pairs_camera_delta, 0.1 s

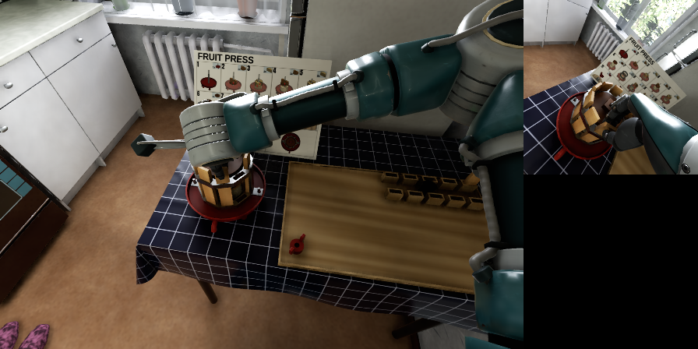R -90 -9 543, 1 63 78, -9 -78 62, 5, tips 15 36 124, 24 55 126, 6 57 125, -10 43 56, -22 41 51. Base. Camera 597, 0 -65 -76

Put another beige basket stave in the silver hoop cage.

position x=+0 y=+6 z=+7 rotation rx=+0.1 ry=+0.0 rz=+0.0 grip=-5 thumb thumb_x=+4 thumb_y=+21 thumb_z=-8 index index_x=-3 index_y=-12 index_z=-5 middle middle_x=-1 middle_y=-9 middle_z=-4 ring ring_x=+0 ring_y=+0 ring_z=+0 little little_x=+0 little_y=+0 little_z=+0
